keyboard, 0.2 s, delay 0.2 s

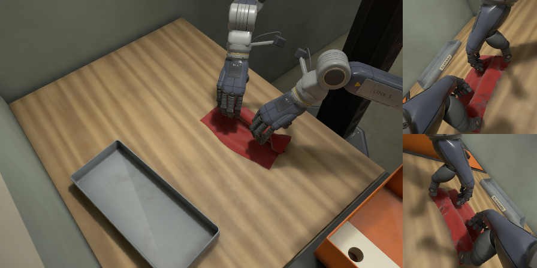R 74 707 612, 4 100 4, -27 5 -96, 62, tips 15 8 124, 21 86 125, 4 85 125, -13 86 121, -28 88 109. L 158 707 520, 5 100 5, 98 -6 20, 62, tips 15 -9 124, 21 -85 126, 4 -85 125, -13 -86 121, -28 -88 109. Base. Camera 1574, -4 81 58, 100 5 0

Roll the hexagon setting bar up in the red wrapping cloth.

R> d30 f7 s6 k7 e9 j5 L> d25 r13 s33 k1 e1 j1 x1
